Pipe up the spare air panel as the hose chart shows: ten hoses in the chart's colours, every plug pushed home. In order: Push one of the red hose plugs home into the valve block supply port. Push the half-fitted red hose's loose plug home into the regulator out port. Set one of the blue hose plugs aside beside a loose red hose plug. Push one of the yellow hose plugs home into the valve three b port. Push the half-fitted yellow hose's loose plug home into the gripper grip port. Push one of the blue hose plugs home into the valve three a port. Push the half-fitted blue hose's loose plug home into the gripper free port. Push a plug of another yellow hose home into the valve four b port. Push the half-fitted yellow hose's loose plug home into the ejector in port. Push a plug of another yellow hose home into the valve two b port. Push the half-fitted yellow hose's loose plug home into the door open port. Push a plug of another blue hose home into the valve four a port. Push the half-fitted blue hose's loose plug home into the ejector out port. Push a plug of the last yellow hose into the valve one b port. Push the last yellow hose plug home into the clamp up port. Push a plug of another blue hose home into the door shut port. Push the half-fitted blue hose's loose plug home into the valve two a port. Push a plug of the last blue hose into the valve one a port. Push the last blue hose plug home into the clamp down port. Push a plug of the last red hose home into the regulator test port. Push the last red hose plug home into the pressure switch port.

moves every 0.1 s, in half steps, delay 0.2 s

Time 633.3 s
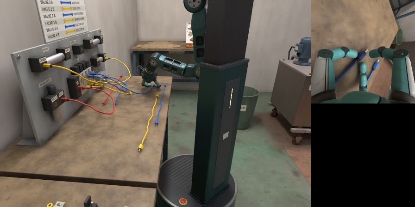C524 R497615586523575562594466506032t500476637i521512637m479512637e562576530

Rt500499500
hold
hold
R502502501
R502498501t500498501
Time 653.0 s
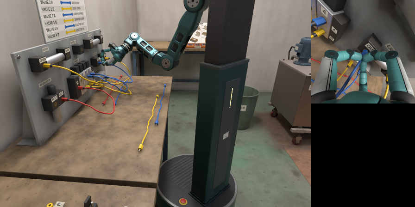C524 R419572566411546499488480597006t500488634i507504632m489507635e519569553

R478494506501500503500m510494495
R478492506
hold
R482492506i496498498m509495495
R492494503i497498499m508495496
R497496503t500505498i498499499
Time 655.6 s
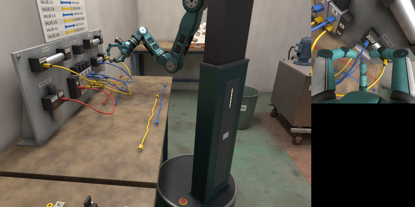C524 R433567564416554510499480598032t500476636i521512637m479512636e526572549

R535522469496532483500
R537524468495532485500
R539532464495532485500
R540536460494532482500
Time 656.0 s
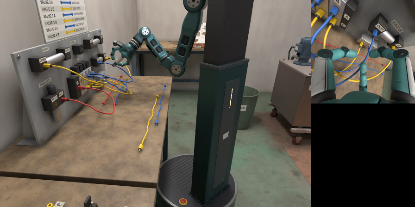C524 R441572558428564528520481596032t500476636i521512637m479512636e531575542

R544542457495532481500
R548546457497530481500
R555548456498530484500
R561546456498532484500
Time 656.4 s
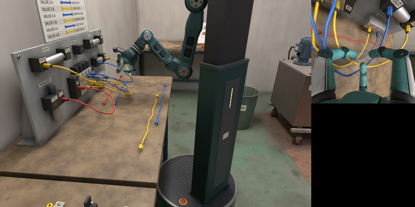C524 R451581549446574541540480589032t500476636i521512637m479512636e539576536

R567542459497532486500
R573540461496532488500
R578538463496534488500
R582536469496534490500
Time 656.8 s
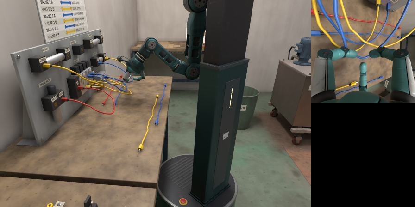C524 R465591541466579551558475578032t500476636i521512637m479512636e548577535

R579536477495532491500
R572538484494530493500
R559540494496526494500
R540540504497518497500
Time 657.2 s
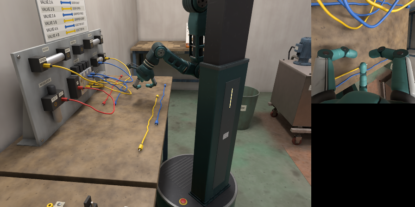C524 R483599535484582554573473562032t500476636i521512637m479512636e557577538

R523536507498512499500
R511528509
R504518506
R501508503
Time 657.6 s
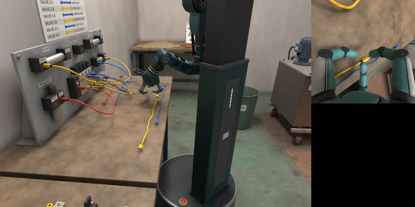C524 R491607535493584554580473553032t500476636i521512637m479512636e564575543

hold
hold
R507502505496506500500
R514506508489514500500
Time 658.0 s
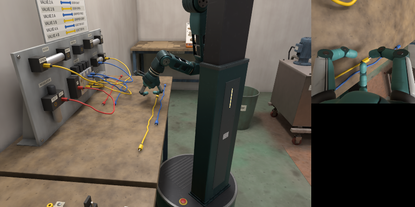C524 R491609536493584554580473553032t500476636i521512637m479512636e566575543

R524510510485522500500
R531514513483528499500
R532520516481528499500
R529522514482526501500
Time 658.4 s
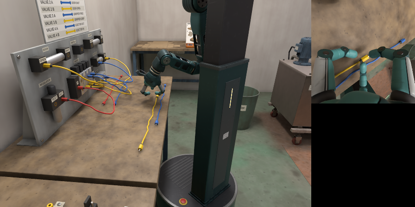C524 R495610538499588547586477545032t500476636i521512637m479512636e569574543

R520520510488518502500
R508514508
R493508506
R481504503500500500500
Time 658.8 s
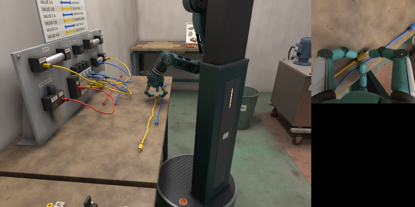C524 R501615540506593537593481532032t500476636i521512637m479512636e575573542

R472500504
R465500505
R463500506
R465500507
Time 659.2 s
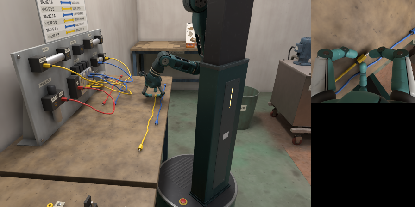C524 R497616541506593537593481532032t500476636i521512637m479512636e573574540

R474500504
R483500504
R490498502
hold
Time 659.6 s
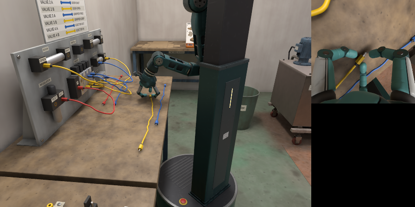C524 R490616542506593537593481532032t500476636i521512637m479512636e566575538

hold
hold
R502500496506496500500
R502500494513490499500
R503498493518482499500
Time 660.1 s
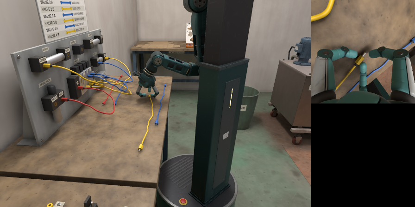C524 R489615542506593537593481532032t500476636i521512637m479512636e565576537

R502498490524478499500
R503500488526478500500
R502502490526478500500
R501504492522480498500
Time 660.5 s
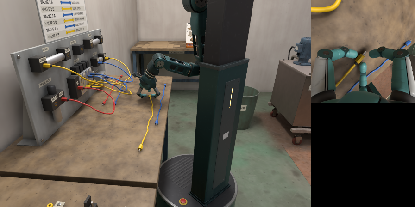C524 R489615541501587550588476540032t500476636i521512637m479512636e565575540

R503506493518484499500
R502508494511488500500
R501510498506494500500
hold
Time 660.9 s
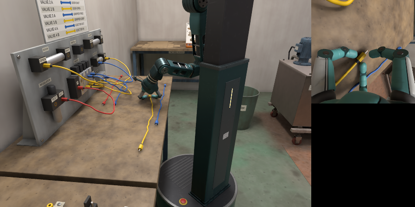C524 R490616540493577564582468548032t500476636i521512637m479512636e565575544

hold
hold
Rt500506501i495497500m504498501
Rt500511501i490494500m509495501
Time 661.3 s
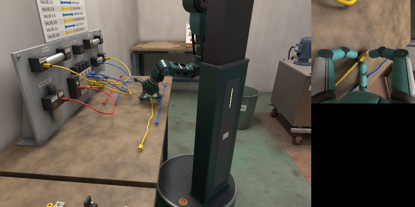C524 R490616539490575565580467550031t500476636i521512637m480512636e565575544

Rt500502499i497498498m502499499
Rt500505497i493496495m507496496
Rt500507495i490494493m510494493
Ri490494494m511494494
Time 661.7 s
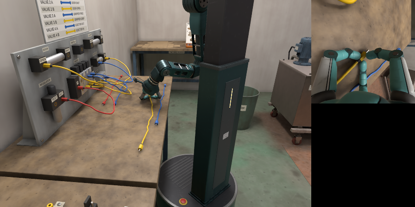C524 R490616539491575565580467550018t500483636i515509636m485509636e565575544

Rt500508496
Ri498499499
hold
hold
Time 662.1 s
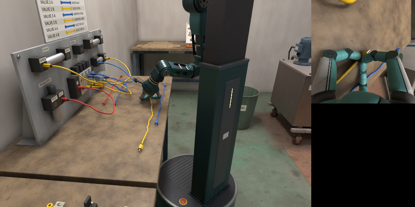C524 R490616539491575565580467550009t500484636i505503629m486508635e565575544

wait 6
R499496502
R499488502
R499478502t500506495i501501501m508495495
R500472500t500504497i504503503m504497497
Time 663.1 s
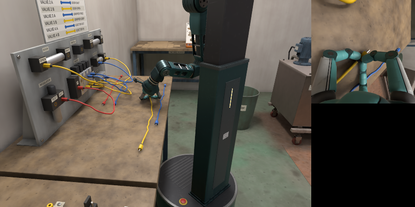C524 R490616539491575565580466549009t500484636i505503630m486508635e565575544

R500472500t500503498i505503504m503498498
R500478500
R500488500
hold
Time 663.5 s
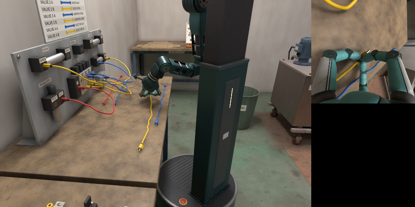C524 R490611539491575565580467549011t500485636i508505632m486508636e564575544

hold
hold
R496492498500498500500
R492484494497496501500
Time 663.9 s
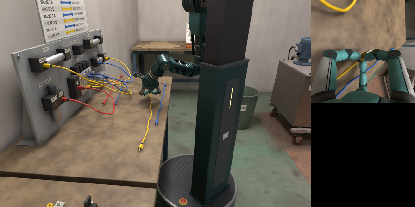C524 R490609539491575565580467549012t500485636i510506634m486508636e564575544

R480478485493490501500
R466472477490482504500
R454470470486476507500
R447468465485474509500
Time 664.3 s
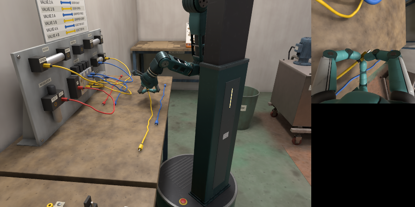C524 R486605537486577562578469555012t500485636i510506634m486508636e563576543

R446468464486472512500
R445468466488470514500
R442468467488470514500
R444468468488470514500
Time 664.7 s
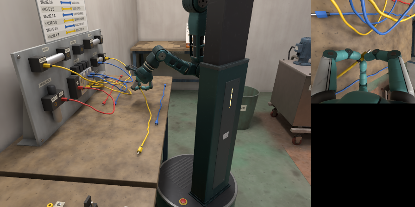C524 R475599529469581549566481572013t500485636i510506634m486508636e559576539

R444470468488470514500t500504497i499499499m505497497
R443474470489470515500i498499499m506496496
R442476472491470516500t500505496i498499498
R442474474491470516500i498499499
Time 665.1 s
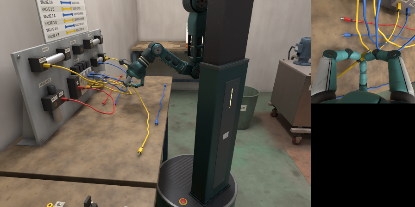C524 R462592521451581533549495587012t500485636i510506633m486508636e554577536

R443474476489472517500i499500500m507496495
R443476481490472518500
R442478483492472518500
R442480483492472520500i501500501
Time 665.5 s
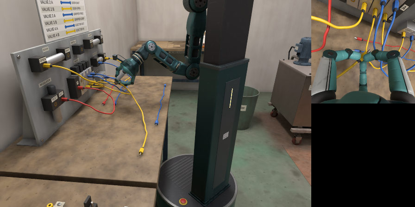C524 R448586515436575515529506595011t500485635i508505632m486508636e548577534

R442486483493474521500
R443494481498474521500
R447510476501472518500
R449522472504472517500
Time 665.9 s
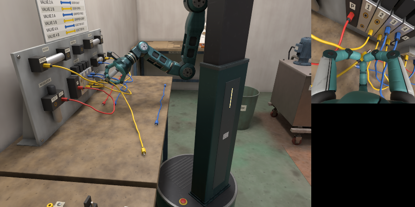C524 R435582511424565497508513599011t500485635i509505632m486508636e540577534

R449532472505476513500
R449534477504480510500t500506496i500500501m508494494
R454530485502486510500t500508496i496497497m510494493
R459524494501492507500t500506497i498499499m508495495
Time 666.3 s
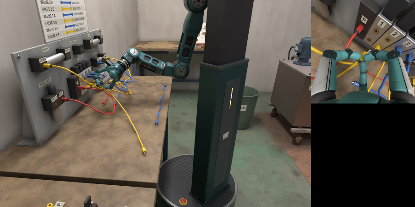C524 R424587504419557484488510599011t500485635i509505632m486508636e533575534

R466516499501496503500t500507496i497498498m509495494
R475510503t500508495i497498499m511494493
R483504504t500509495m512493493
R490500504500500500500i497498499
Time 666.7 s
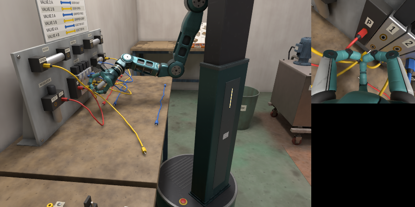C524 R417592502418554479481509598009t500485636i506504631m486508636e526574534

R495500502m512493492
Rt500510494i498499499m513493491
hold
hold
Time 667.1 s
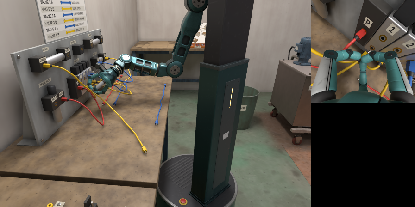C524 R416593502418554479481509598007t500485637i504502630m486508636e524573534

hold
Rt500509495i500500502m512493493
Rt500508495m511493493
Ri501500502
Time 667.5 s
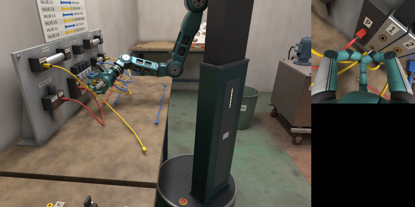C524 R415593502418554479481509598006t500486637i503502629m486508636e524573534

Rt500508495i501501502m510494494
Rt500506496i503502503m508495495
Rt500506497i504502504m507496496
Rt500505497i504503504
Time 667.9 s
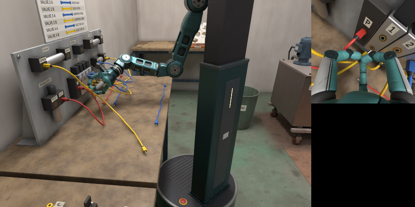C524 R415592502418554479481509598006t500486637i503502630m486508637e524573534

Ri504502504m506497497
R493498501500496500500t500504497m505497497
R490498502500490500500i503502502
R488498504500492500500t500504498i502501502
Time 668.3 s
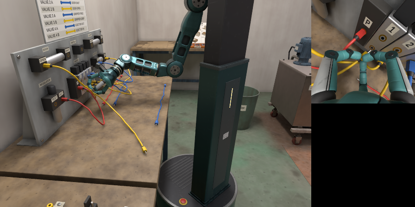C524 R415592502418554479481509598009t500486638i506504633m486508638e524573534

R485500505
R487500505t500505497m506496496
R488498504i499500500
R490498502m506497497
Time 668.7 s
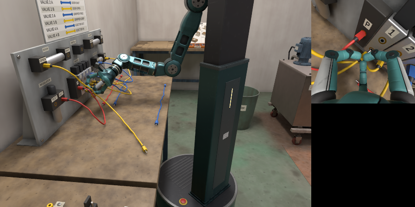C524 R414592502420554475476510597010t500486638i508505634m486508638e521572535

Rt500504497
hold
Ri500500501
hold
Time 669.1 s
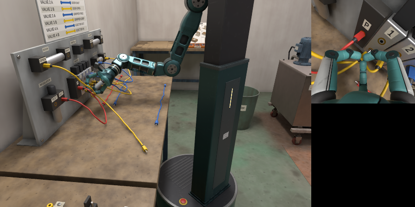C524 R413592503420554475476510597010t500486638i508505634m486508638e521572535

hold
hold
hold
hold
R492502503i501500500m505497497
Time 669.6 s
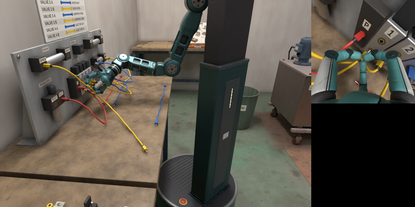C524 R413592503420554475476510597010t500486638i508505635m486508638e521572535

R491504505
R491502505
hold
Rt500505497i499500500m507496496
hold
